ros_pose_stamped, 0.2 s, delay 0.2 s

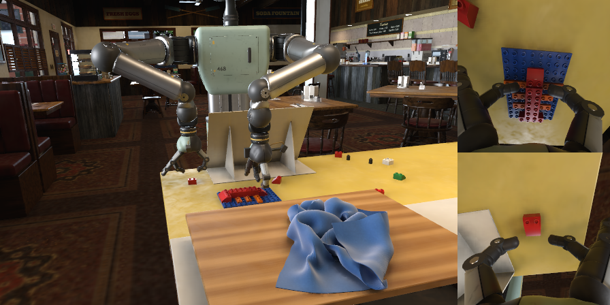R 317 -208 41, -1 0 -100, 3 -100 0, 45, tips 0 -32 129, 23 102 129, 0 30 131, -23 101 131. L 509 23 44, -1 1 -100, 100 9 -1, 43, tips 0 31 129, 23 -103 129, 0 -30 131, -23 -100 132. Base. Camera 1564 -204 450, -96 11 -26, 12 99 -3
right_pose: {position: {x: 0.3171, y: -0.2079, z: 0.0413}, orientation: {x: 1.000, y: 0.017, z: -0.003, w: 0.000}}
right_gripper: {position: 0.0446}
right_thumb: {thumb_x: 0.0000, thumb_y: -0.0324, thumb_z: 0.1292}
right_index: {index_x: 0.0230, index_y: 0.1024, index_z: 0.1291}
right_middle: {middle_x: 0.0000, middle_y: 0.0299, middle_z: 0.1308}
right_ring: {ring_x: -0.0230, ring_y: 0.1008, ring_z: 0.1308}
left_pose: {position: {x: 0.5092, y: 0.0230, z: 0.0435}, orientation: {x: -0.675, y: -0.738, z: -0.002, w: 0.006}}
left_gripper: {position: 0.0426}
left_thumb: {thumb_x: 0.0000, thumb_y: 0.0308, thumb_z: 0.1287}
left_index: {index_x: 0.0230, index_y: -0.1026, index_z: 0.1291}
left_middle: {middle_x: 0.0000, middle_y: -0.0296, middle_z: 0.1308}
left_ring: {ring_x: -0.0230, ring_y: -0.0999, ring_z: 0.1316}
base: {forward: 0.0000, left: 0.0000, turn_left: 0.000}

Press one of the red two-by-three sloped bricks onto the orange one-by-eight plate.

right_pose: {position: {x: 0.3170, y: -0.2079, z: 0.0411}, orientation: {x: 1.000, y: 0.017, z: -0.003, w: 0.000}}
right_gripper: {position: 0.0447}
right_thumb: {thumb_x: 0.0000, thumb_y: -0.0321, thumb_z: 0.1295}
right_index: {index_x: 0.0230, index_y: 0.1025, index_z: 0.1290}
right_middle: {middle_x: 0.0000, middle_y: 0.0311, middle_z: 0.1306}
right_ring: {ring_x: -0.0230, ring_y: 0.1034, ring_z: 0.1291}
left_pose: {position: {x: 0.5152, y: 0.0615, z: 0.0618}, orientation: {x: -0.633, y: -0.774, z: -0.002, w: 0.007}}
left_gripper: {position: 0.0446}
left_thumb: {thumb_x: 0.0000, thumb_y: 0.0312, thumb_z: 0.1283}
left_index: {index_x: 0.0230, index_y: -0.1022, index_z: 0.1295}
left_middle: {middle_x: 0.0000, middle_y: -0.0306, middle_z: 0.1308}
left_ring: {ring_x: -0.0230, ring_y: -0.1035, ring_z: 0.1281}
base: {forward: 0.0001, left: 0.0001, turn_left: 0.000}
